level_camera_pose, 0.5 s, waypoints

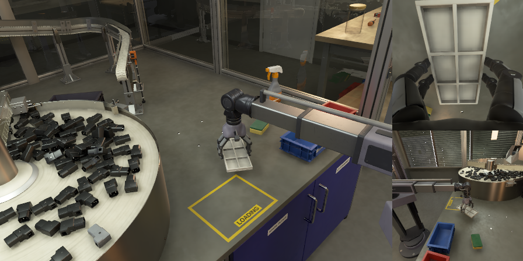R 95 765 1018, 0 100 0, -100 0 -7, 97, tips 18 -57 148, 18 55 147, -18 56 147, -18 -57 147. Camera 830, -5 53 84, 100 9 0
R524691504500600500400500493097t500500500i500500500m500500500r500500500

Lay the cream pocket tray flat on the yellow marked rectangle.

R516691467500600500414500552082t500511501i500478500m500478500r500525500
